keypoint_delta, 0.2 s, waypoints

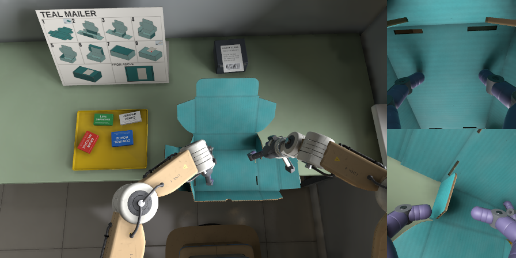R 225 1030 248, -26 94 20, -84 -12 -52, 46, tips 0 -31 130, 0 31 131. L 58 1092 191, 20 98 -1, -1 1 100, 72, tips 0 44 146, 0 -44 146. Base. Camera 1930, 0 96 30, 100 0 0

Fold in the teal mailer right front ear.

R513481501504503496494499496t500500500i500500500 L500509498501499507501500498t500502500i500499501 B500500500
